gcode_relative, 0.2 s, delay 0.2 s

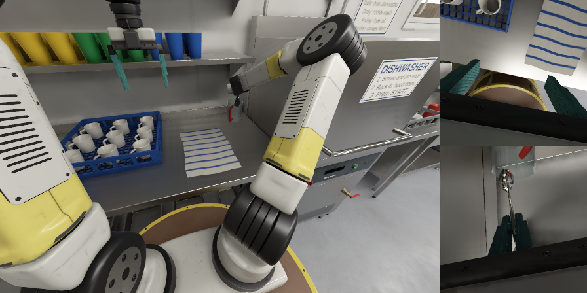R 793 -387 258, 88 -34 -33, 29 94 -18, 8. L 510 53 385, 0 0 -100, 0 -100 0, 110. Camera -52 -26 516, 77 -23 -60, -29 -96 0

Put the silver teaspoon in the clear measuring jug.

T1 G91 G1 X32.1 Y-12.1 Z-4.3 A3.1 B-1.0 C-2.3 S0.0
